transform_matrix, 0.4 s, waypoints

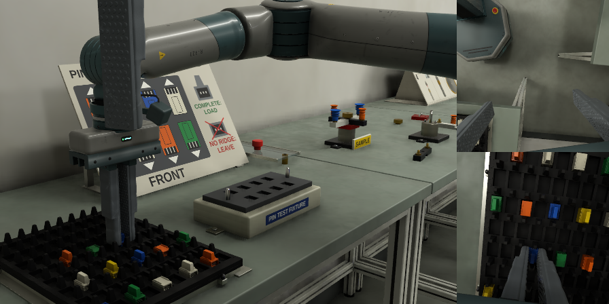R 640 50 27, 0 1 -100, 25 97 1, 14. L 368 436 285, 0 0 -100, 0 100 0, 128. Base. Camera 146 641 344, 45 -86 -24, -89 -46 0
right matrix: -0.969 0.246 0.003 0.640 0.246 0.969 0.006 0.050 -0.001 0.006 -1.000 0.027; gripper: 0.014
left matrix: -1.000 -0.001 -0.002 0.368 -0.001 1.000 -0.002 0.436 0.002 -0.002 -1.000 0.285; gripper: 0.128
base: 0.000 0.000 0.000

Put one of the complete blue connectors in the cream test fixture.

right matrix: -0.969 0.246 0.003 0.636 0.246 0.969 0.005 0.043 -0.002 0.006 -1.000 0.062; gripper: 0.008
left matrix: -1.000 -0.001 -0.001 0.368 -0.001 1.000 -0.003 0.436 0.001 -0.003 -1.000 0.285
